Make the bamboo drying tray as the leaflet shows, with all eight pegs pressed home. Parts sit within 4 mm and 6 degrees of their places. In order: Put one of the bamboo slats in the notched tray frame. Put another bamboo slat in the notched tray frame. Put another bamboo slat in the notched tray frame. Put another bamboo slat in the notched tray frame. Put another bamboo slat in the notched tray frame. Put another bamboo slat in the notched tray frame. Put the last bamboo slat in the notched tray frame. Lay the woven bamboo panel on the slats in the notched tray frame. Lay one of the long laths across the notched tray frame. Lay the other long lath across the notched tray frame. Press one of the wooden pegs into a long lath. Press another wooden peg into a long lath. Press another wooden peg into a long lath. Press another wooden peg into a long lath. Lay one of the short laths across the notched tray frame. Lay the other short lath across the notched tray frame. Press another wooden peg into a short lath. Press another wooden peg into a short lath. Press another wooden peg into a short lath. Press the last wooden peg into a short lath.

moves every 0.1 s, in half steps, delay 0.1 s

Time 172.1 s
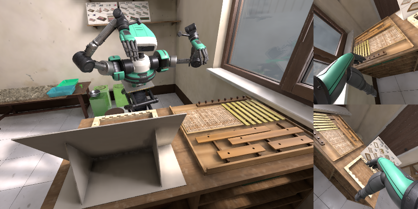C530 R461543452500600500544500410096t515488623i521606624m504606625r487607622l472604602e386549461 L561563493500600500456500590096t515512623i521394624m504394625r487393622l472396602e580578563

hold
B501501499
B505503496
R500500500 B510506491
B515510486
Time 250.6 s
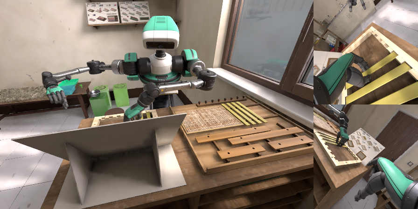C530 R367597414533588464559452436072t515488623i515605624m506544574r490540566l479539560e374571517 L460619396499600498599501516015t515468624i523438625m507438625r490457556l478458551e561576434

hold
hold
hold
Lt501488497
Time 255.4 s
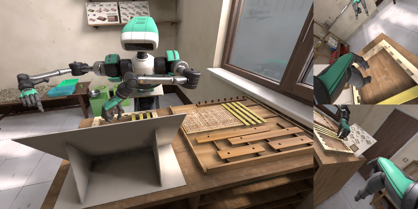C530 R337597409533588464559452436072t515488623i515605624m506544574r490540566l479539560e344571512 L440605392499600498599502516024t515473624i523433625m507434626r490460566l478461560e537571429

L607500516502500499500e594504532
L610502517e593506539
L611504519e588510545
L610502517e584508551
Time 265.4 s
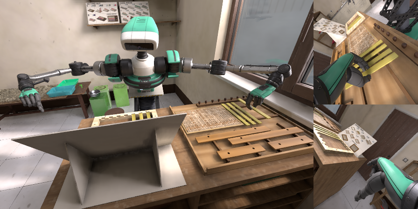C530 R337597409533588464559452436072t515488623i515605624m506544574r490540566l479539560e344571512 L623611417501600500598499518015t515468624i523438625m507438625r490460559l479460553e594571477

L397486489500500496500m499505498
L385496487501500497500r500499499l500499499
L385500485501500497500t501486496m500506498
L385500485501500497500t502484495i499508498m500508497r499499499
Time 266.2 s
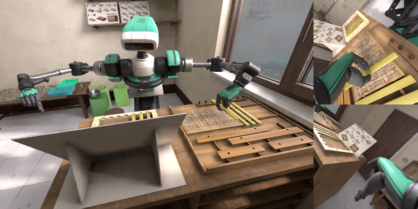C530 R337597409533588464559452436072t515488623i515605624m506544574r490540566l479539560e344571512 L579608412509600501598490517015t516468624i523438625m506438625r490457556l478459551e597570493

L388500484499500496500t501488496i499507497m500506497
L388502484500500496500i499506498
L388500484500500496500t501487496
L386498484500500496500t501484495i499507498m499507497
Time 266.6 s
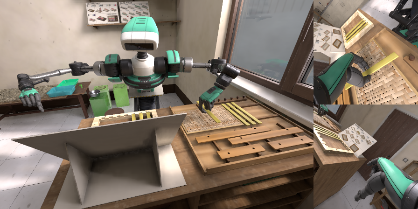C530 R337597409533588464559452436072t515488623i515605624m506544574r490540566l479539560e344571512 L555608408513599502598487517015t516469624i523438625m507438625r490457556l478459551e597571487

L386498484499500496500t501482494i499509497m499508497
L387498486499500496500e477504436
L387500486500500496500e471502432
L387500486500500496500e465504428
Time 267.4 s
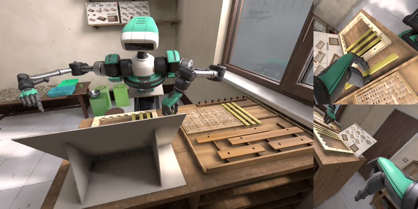C530 R337597409533588464559452436072t515488623i515605624m506544574r490540566l479539560e344571512 L508608401521598503596479517015t515468624i524438625m506438625r490457556l478459551e583574458

L389500485498500494500e427494430
L389496485499500496500e421490434
L389498485500500496500e414490439
L388498484500500496500e407490444
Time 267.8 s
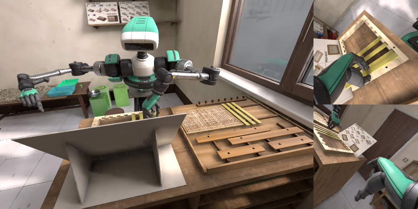C530 R337597409533588464559452436072t515488623i515605624m506544574r490540566l479539560e344571512 L484608398525597503595475517015t515468624i524438625m506438625r490457556l478459551e568572443

L388500484499500496500e402488452
L393502484499500496500e403488461
L399502484499500496500e402488470
L416512488499500496500e417496479
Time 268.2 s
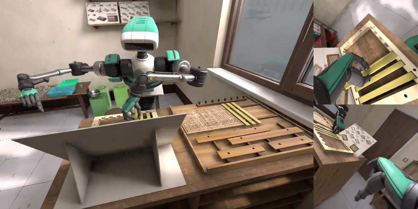C530 R337597409533588464559452436072t515488623i515605624m506544574r490540566l479539560e344571512 L461608395529596504594471517015t515468624i524438625m506438625r490457556l478459551e547570432

L434518491499500498500e435500489
L464526495
L486526497
L499520498
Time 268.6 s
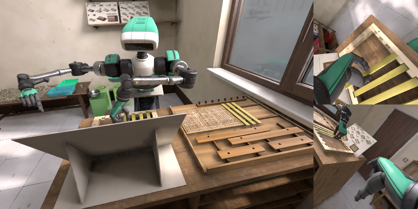C530 R337597409533588464559452436072t515488623i515605624m506544574r490540566l479539560e344571512 L450613393530595504594469517015t515468624i524438625m506438625r490457556l478459551e533570429

hold
hold
hold
hold
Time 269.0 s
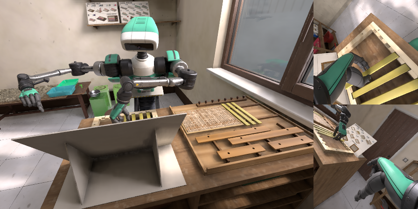C530 R337597409533588464559452436072t515488623i515605624m506544574r490540566l479539560e344571512 L449615393530595504594470517015t515468624i524438625m506438625r490457556l478459551e533571429

hold
hold
hold
hold
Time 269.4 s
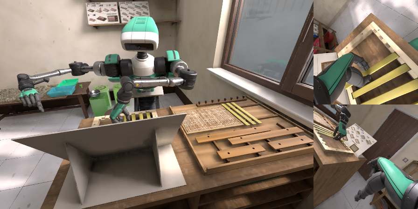C530 R337597409533588464559452436072t515488623i515605624m506544574r490540566l479539560e344571512 L449615393530595503594470517015t515468624i524438625m506438625r490457556l478459551e533571429

hold
hold
hold
hold
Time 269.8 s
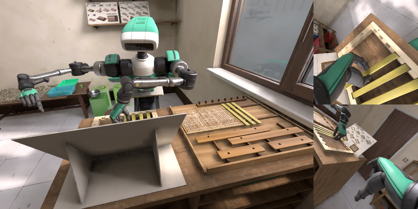C530 R337597409533588464559452436072t515488623i515605624m506544574r490540566l479539560e344571512 L450615393530595503594470517015t515468624i524438625m506438625r490457556l478459551e533571429

hold
hold
hold
hold
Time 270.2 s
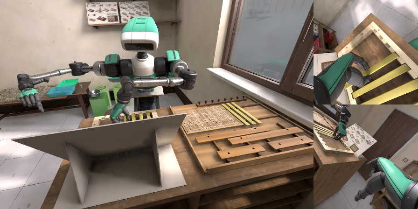C530 R337597409533588464559452436072t515488623i515605624m506544574r490540566l479539560e344571512 L450615393530595503594470517015t515468624i524438625m506438625r490457556l478459551e533571429

hold
hold
hold
Lt503483494
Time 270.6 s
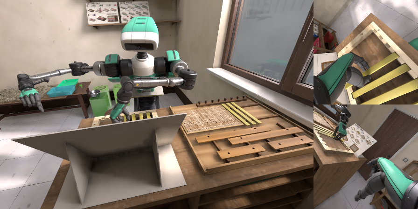C530 R337597409533588464559452436072t515488623i515605624m506544574r490540566l479539560e344571512 L450615393530595503594470517015t515468624i524438625m506438625r490457556l478459551e533571429

hold
hold
hold
hold
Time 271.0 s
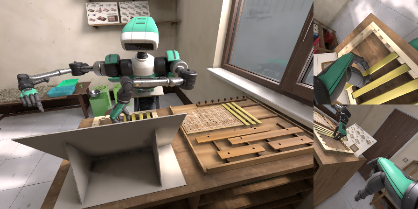C530 R337597409533588464559452436072t515488623i515605624m506544574r490540566l479539560e344571512 L450615393530595503594470517015t516468624i524438625m506438625r490457556l478459551e533571429

hold
L503502503499502503500t502482494i498510497
L504504505
L504506505499502503500
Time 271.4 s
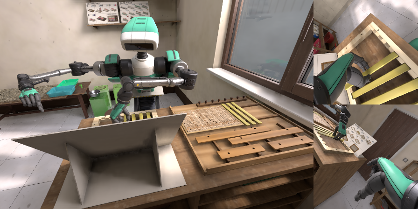C530 R337597409533588464559452436072t515488623i515605624m506544574r490540566l479539560e344571512 L450615393529596503594471516015t516468624i523438625m506438625r490457556l478459551e533571429

L501508504
L500506504
L498502507502500499500t501483494i499509497
L500502504504500500500
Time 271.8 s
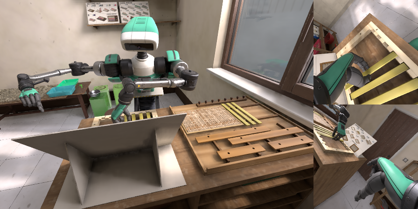C530 R337597409533588464559452436072t515488623i515605624m506544574r490540566l479539560e344571512 L450616394528596502595472516015t516468624i523438625m506438625r490457556l478459551e535572429

L499504503
L496502500503498501500
L493500498501498502500
L497502499498500516500
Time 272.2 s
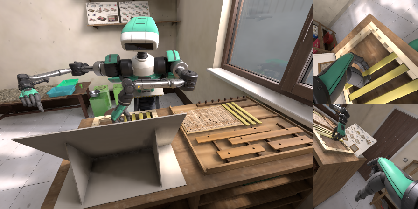C530 R337597409533588464559452436072t515488623i515605624m506544574r490540566l479539560e344571512 L449617394528596505595472516015t515468624i523438625m506438625r490457556l478459551e534573429

L504506500495500530500
L511508500494500539500
L511508500493500537500
L506504500496500523500
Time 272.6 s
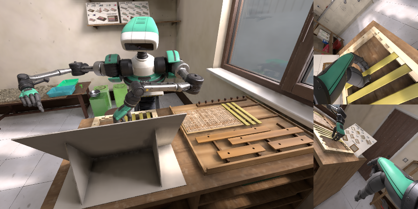C530 R337597409533588464559452436072t515488623i515605624m506544574r490540566l479539560e344571512 L449618394507600501598493517015t515468624i523438625m506438625r490457556l478459551e543579431

hold
hold
hold
L501500502
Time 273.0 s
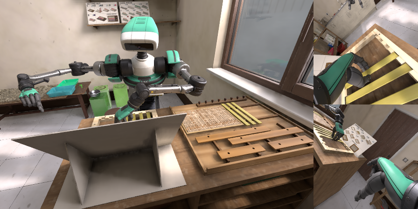C530 R337597409533588464559452436072t515488623i515605624m506544574r490540566l479539560e344571512 L449619394500600500599500517015t515468624i523438625m506438625r490457556l478459551e547583433

hold
hold
hold
hold
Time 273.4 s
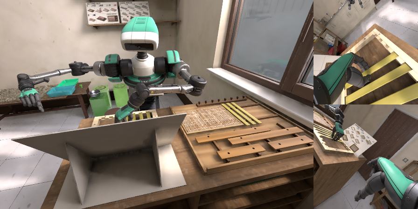C530 R337597409533588464559452436072t515488623i515605624m506544574r490540566l479539560e344571512 L449619394500600500599500517015t515468624i523438625m506438625r490457556l478459551e547583433

hold
hold
hold
hold
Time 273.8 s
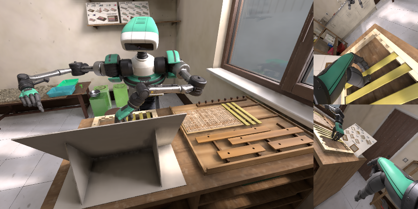C530 R337597409533588464559452436072t515488623i515605624m506544574r490540566l479539560e344571512 L450619394500600500599500517015t515468624i523438625m506438625r490457556l478459551e547583433

hold
hold
hold
hold
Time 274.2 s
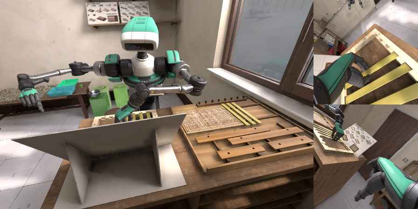C530 R337597409533588464559452436072t515488623i515605624m506544574r490540566l479539560e344571512 L450619394500600500599500517015t515468624i523438625m506438625r490457556l478459551e547583433

hold
hold
hold
hold
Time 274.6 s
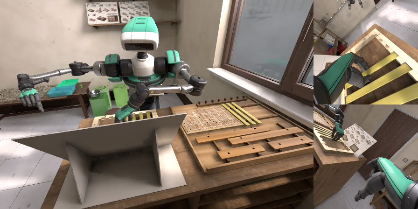C530 R337597409533588464559452436072t515488623i515605624m506544574r490540566l479539560e344571512 L449619394500600500599500517015t515468624i523438625m506438625r490457556l478459551e547583433

hold
hold
hold
hold
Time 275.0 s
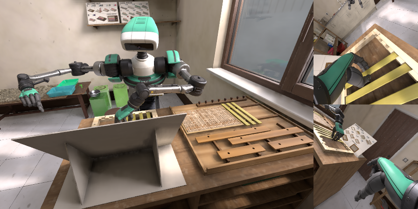C530 R337597409533588464559452436072t515488623i515605624m506544574r490540566l479539560e344571512 L449619394500600500599500517015t515468624i523438625m506438625r490457556l478459551e547583433

hold
Lt501489497i499506498m500505498
Lt500497500i500501500m500501500
Lt500501500i500499500m500499500
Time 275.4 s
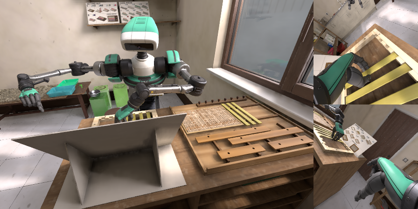C530 R337597409533588464559452436072t515488623i515605624m506544574r490540566l479539560e344571512 L449619394500600500599500517016t515468624i523438625m506438625r490457556l478459551e547583433

Lt500501500i500498500m500499500
Lt500501500i500498500m500498500
Lt500501500
hold
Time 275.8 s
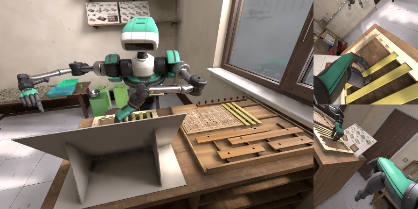C530 R337597409533588464559452436072t515488623i515605624m506544574r490540566l479539560e344571512 L449619394500600500599500517020t515470624i523436625m506436625r490457556l478459551e547583433

Lm500499500
L500498500t500501500i500499500m500498500r500500503l501502503
Lr500502506l501502506
L500490500t500502500i500499500r500504505l500501504
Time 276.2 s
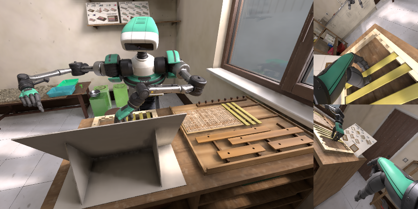C530 R337597409533588464559452436072t515488623i515605624m506544574r490540566l479539560e344571512 L449619394500600500599500517022t515471624i523435625m506434626r490457558l479460553e547583433

L500472500i500499500r500502505l500500502e501482497
L510454503r500502503l500500502e508474499
L536446505r500500502e531476507
L566452509r500500502e554484518
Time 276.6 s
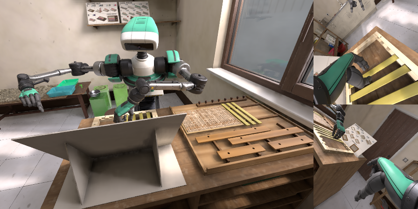C530 R337597409533588464559452436072t515488623i515605624m506544574r490540566l479539560e344571512 L451612394500600500599500517024t515473624i523434625m506433626r490460564l478461557e548580433

L592470511l500500502e575496533
L608490513e584504544
L613498514r500500501l501500501e585506553
L612500516l501500501e581506559
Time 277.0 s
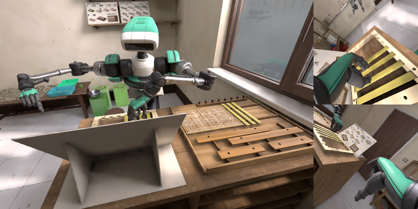C530 R337597409533588464559452436072t515488623i515605624m506544574r490540566l479539560e344571512 L471607396500600499599500517024t515473624i523434625m506433626r490460565l478461559e562578439

L612500516e574502563
L614502516e569500567
L614502516e567498573
L614500516
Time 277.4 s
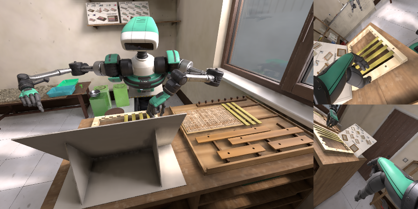C530 R337597409533587464559452436072t515488623i515605624m506544574r490540566l479539560e344571512 L494607400500600499599500517024t515473624i523434625m506433626r490460566l479461560e578579452

L614500516
L614500516
L614500516
L614500516
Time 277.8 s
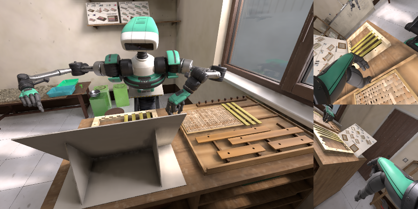C530 R337597409533588464559452436072t515488623i515605624m506544574r490540566l479539560e344571512 L518607403500600499599500517024t515473624i523434625m506433626r490460566l479461560e589578468

L614500516
L613500514
L613500514
L612500516
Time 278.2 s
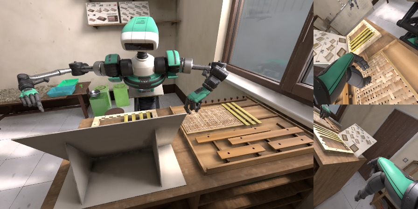C530 R337597409533588464559452436072t515488623i515605624m506544574r490540566l479539560e344571512 L542607406500600500599500517024t515473624i523434625m506433626r490460566l479461560e595575482

L612500516
L613500514
L613500514
L611500515500498500500
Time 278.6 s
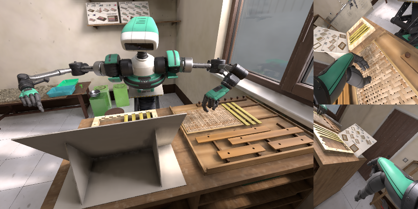C530 R337597409533588464559452436072t515488623i515605624m506544574r490540566l479539560e344571512 L565607410500600500599500517024t515473624i523434625m506433626r490460566l479461560e597572491

L612500516
L612500516
L611500515
L608500513e499498481
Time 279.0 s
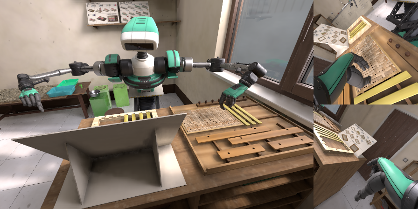C530 R337597409533588464559452436072t515488623i515605624m506544574r490540566l479539560e344571512 L589607413499600499598501518024t515473624i523434625m506433626r490460566l479461560e598571494

L606500512
L597502512
L578514508
L556524506
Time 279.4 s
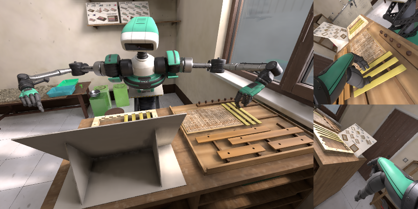C530 R337597409533588464559452436072t515488623i515605624m506544574r490540566l479539560e344571512 L610607416499600499598501518024t515473624i523434625m506433626r490460566l479461560e597571489

L527528504
L509524501
L500514500501500497500
hold
